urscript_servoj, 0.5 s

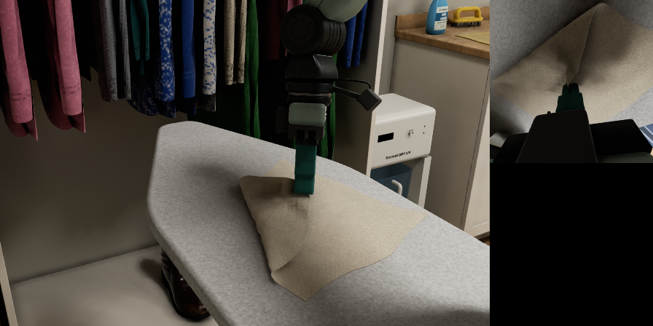R joints 65 64 30 100 -31 37 -27, 344 -302 913, -4 26 -96, 11 -96 -27, 2. Camera 216 426 1272, 26 -88 -40, -96 -29 0
servoj([1.1373, 1.1236, 0.5195, 1.7474, -0.5419, 0.6425, -0.4719])
rq_move(250)

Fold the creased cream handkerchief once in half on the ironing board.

servoj([1.1594, 1.2780, 0.6072, 1.3997, -0.6788, 1.0786, -1.1061])
rq_move(254)
